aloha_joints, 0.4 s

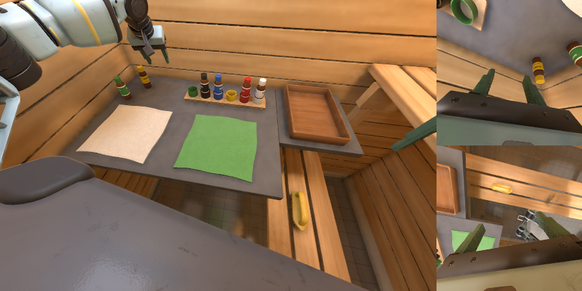R joints 149 58 -89 122 115 -102 -58, 400 -255 1022, 0 0 -100, -82 -57 0, 110. L joints 135 47 -101 63 81 -73 -137, 705 464 947, 40 19 -90, -44 90 -1, 60. Torso joints 332. Base. Head 20 54. Camera 206 25 1222, 55 20 -81, 34 -94 0
[2.359, 0.827, -1.762, 1.105, 1.416, -1.273, -2.385, 0.55, 2.594, 1.013, -1.556, 2.132, 1.999, -1.776, -1.013, 1.00, 0.332, 0.000, 0.000, 0.000, 0.349, 0.951]

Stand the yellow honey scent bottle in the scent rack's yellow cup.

[2.336, 0.850, -1.776, 0.892, 1.450, -1.220, -2.531, 0.55, 2.596, 1.012, -1.554, 2.130, 2.000, -1.778, -1.013, 1.00, 0.331, 0.000, 0.000, 0.000, 0.349, 0.951]
